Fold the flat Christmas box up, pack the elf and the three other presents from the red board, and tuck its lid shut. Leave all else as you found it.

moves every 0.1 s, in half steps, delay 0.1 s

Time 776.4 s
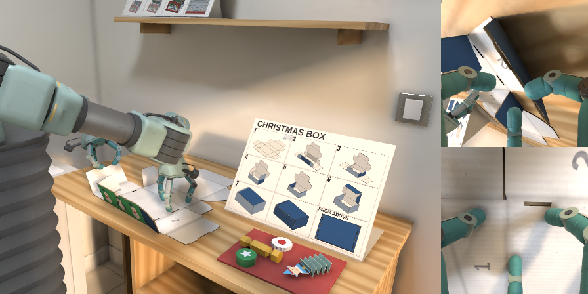C518 R468631511500600500406500466073t500455647i539523646m462523646e472561441 L406620547545581461440559554038t500521626i526485633m474485633e319567536

Rm504501501 Lt500509508
L510504490t500510508
Rm503501501 Lt500509508
Lt500508507
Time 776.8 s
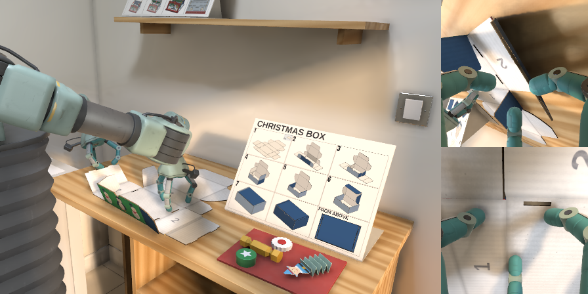C518 R468631511500600500406500466073t500455646i539523646m463523646e472561441 L405619547544581461440559554042t500528630i526485633m474485633e319566537

Ri489500501 Lt500507507
Ri490500501m502501501
hold
Lt500501505
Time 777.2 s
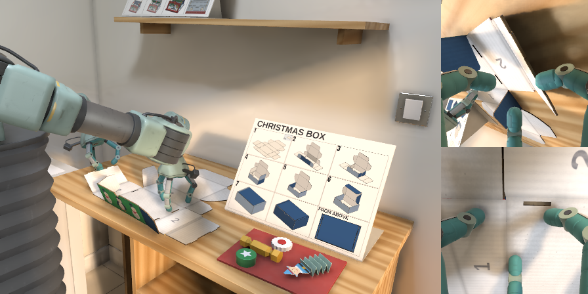C518 R468631511500600500406500466073t500455646i538522646m463523646e472561441 L405619548544581462439558554046t500534633i526485633m474485633e318566537

Rt500500501m501501502 Lt500499504
Lt500498503
Lt500496503
Rm500501501 L513510488498502497500t500495502
